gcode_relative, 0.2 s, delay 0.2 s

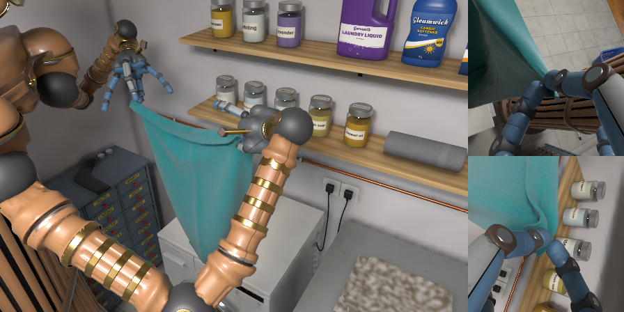R 624 -33 1537, -15 85 -50, 75 43 50, 1, tips 0 -7 177, 116 0 177, 0 14 178, -124 0 174. L 309 280 1546, 7 -78 -62, -21 -62 76, 0, tips 0 11 176, 116 0 177, 3 -9 175, -115 0 177. Camera 445 -861 2014, 14 83 -55, 98 -19 -3

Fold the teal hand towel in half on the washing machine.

T1 G91 G1 X-0.2 Y0.2 Z17.4 A0.0 B0.0 C0.0 S0.0
T2 G91 G1 X-0.1 Y0.1 Z17.5 A0.0 B0.0 C0.0 S0.0
